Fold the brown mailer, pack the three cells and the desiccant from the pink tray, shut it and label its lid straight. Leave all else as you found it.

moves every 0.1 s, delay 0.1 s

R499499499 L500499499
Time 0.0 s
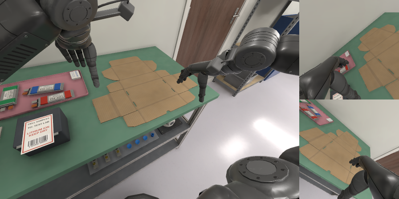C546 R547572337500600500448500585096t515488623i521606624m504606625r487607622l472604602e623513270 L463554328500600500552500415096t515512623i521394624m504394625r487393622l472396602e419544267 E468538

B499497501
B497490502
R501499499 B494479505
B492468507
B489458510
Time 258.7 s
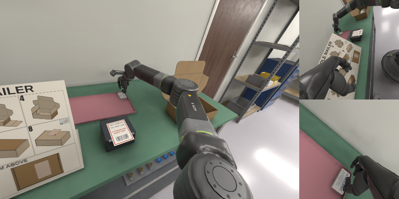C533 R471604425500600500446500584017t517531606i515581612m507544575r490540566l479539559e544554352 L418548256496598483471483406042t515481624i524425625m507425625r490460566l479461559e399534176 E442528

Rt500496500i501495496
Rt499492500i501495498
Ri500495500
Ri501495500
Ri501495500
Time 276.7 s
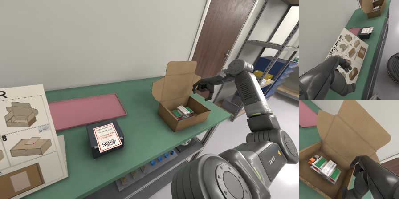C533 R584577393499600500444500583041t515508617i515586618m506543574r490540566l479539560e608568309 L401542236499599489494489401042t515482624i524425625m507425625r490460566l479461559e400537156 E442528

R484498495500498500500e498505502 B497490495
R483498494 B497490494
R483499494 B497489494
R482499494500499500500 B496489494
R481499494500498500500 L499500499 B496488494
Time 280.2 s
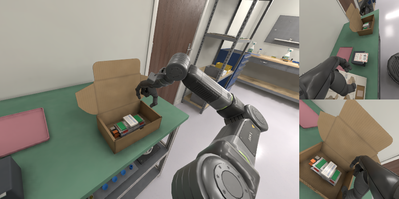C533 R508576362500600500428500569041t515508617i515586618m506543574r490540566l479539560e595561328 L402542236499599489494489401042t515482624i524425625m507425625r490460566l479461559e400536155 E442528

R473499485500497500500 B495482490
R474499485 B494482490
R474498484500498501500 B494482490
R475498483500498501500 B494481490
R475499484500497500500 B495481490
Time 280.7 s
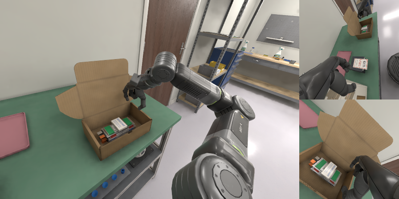C533 R495576354500600500425500567041t515508617i515586618m506543574r490540566l479539560e586557335 L402542236500599489494489401042t515482624i524425625m507425625r490460566l479461559e400536154 E442528

R475499484500497500500 B494482491
R475499484 B495482491
R474499482500498500500 B494482490
R475499483500498500500 B495482490
R476499483500497500500 B494483490
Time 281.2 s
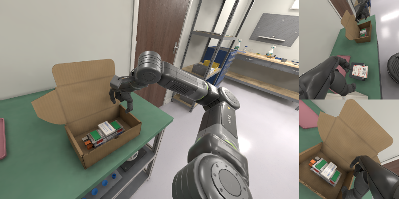C533 R483576347500600500423500564041t515508617i515586618m506543574r490540566l479539560e575554342 L402542236500599489494489401042t515482624i524425625m507425625r490460566l479461559e400536154 E442528

R477498483 B495483491
R477499483500498500500e475492511 B494483491
R477498483500498500500e474490510 B495482491
R477498483500498501500e475490509 B495482490
R478499483500498501500 B495483490
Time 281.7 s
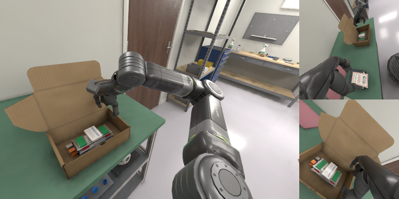C533 R471577339500600500421500561041t515508617i515586618m506543574r490540566l479539560e562551348 L401542236500599490494490401042t515482624i524425625m507425625r490460566l479461559e400537154 E442528

R478500484500498500500 B494484491
R478498483501498500500 B495484491
R479498482501498500500 B495484491
R479499483500498500500 B495484491
R480500484500498500500 B495484492
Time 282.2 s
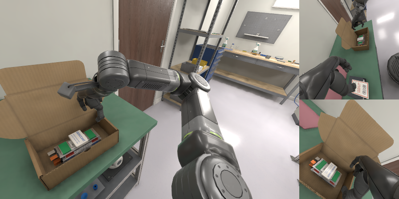C533 R460576331500600500419500558041t515508617i515586618m506543574r490540566l479539560e550547351 L402542236500599489494489401042t515482624i524425625m507425625r490460566l479461559e400536154 E442528

R481499484500498501500 B495484492
R482499484500498501500 B495485492
R482499484500498500500 B495485492
R481498484500498500500 B496485492
R482499484500498500500 B496486492
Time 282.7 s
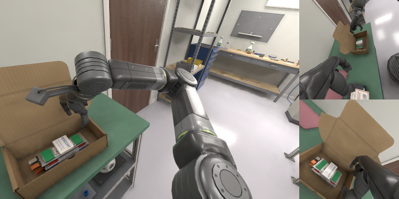C533 R451576324500600500417500556041t515508617i515586618m506543574r490540566l479539560e537545352 L402542236500599489494489401042t515482624i524425625m507425625r490460566l479461559e400536154 E442528

R482499485e477492498 B496486492
R483499485500498500500 B496486492
R484498485 B496487493
R485499486500498501500 B496487493
R485499485 B496487493
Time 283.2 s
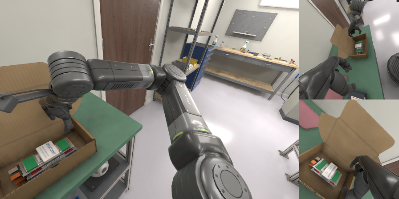C533 R442576317500600500415500553041t515508617i515586618m506543574r490540566l479539560e526542351 L402542236500599489494489401042t515482624i524425625m507425625r490460566l479461559e400536154 E442528

R485499486500498500500 B496488493
R486499487 B496488494
R486499486 B496488494
R487499487500499501500 B496489494
R489499488 B497490494
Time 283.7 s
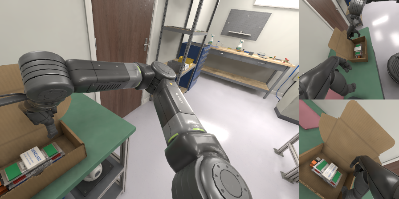C533 R435576311500600500414500551041t515508617i515586618m506543574r490540566l479539560e516541349 L402542236500599489494489401042t515482624i524425625m507425625r490460566l479461559e401536155 E442528

R489499489500498500500 B497490494
R488498488 B497490495
R489499490 L501499500 B497490495
R491498490500499501500 B497491495
R491499490 B497492495
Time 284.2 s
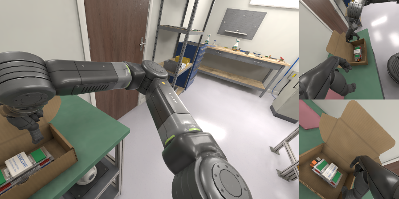C533 R429576305500600500413500550041t515508617i515586618m506543574r490540566l479539560e509540346 L402542236500599489494489401042t515482624i524425625m507425625r490460566l479461559e401536155 E442528

R491499490 B498492496
R491499490500499500500e489494494 B498492496
R493499493e491496495 B498493496
R494499493500499500500e491497495 B498494496
R494499492 B498494497
